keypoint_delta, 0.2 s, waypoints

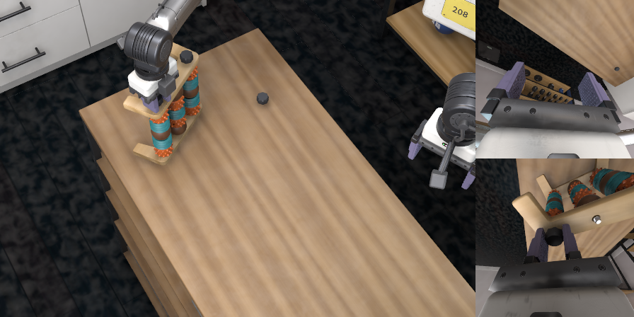R -170 1297 968, 0 100 0, 63 0 78, 28. L 361 1131 706, 0 100 0, -81 0 58, 94. Camera 1516, 0 85 53, 100 0 0

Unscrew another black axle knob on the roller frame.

R499500501523500501477500499 L500500500500500500500500501
